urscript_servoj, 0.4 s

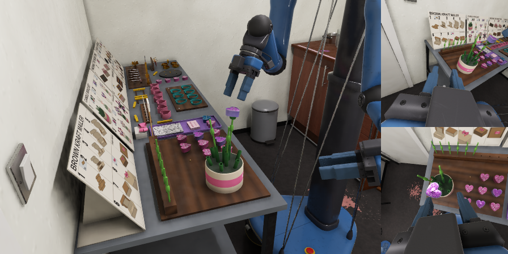R joints -41 12 121 -11 -103 25, 467 69 300, 49 18 -85, 21 -97 -9, 57. L joints 60 12 90 73 -106 -82, 451 450 257, 70 -63 -34, -67 -74 0, 30. Torso joints 832. Base. Camera 899 829 660, -30 -83 -48, -93 37 -6
servoj([-0.7223, 0.2133, 2.1130, -0.1950, -1.8001, 0.4433]) # right
rq_move(101) # right
servoj([1.0506, 0.2159, 1.5737, 1.2683, -1.8415, -1.4321]) # left
rq_move(174) # left
set_torso([0.832])
set_base([0.000, 0.000, 0.0000])

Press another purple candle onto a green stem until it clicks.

servoj([-0.6715, 0.1569, 2.1723, -0.2113, -1.8485, 0.6423]) # right
servoj([1.0505, 0.2165, 1.5727, 1.2679, -1.8411, -1.4325]) # left
set_base([0.000, 0.000, -0.0001])
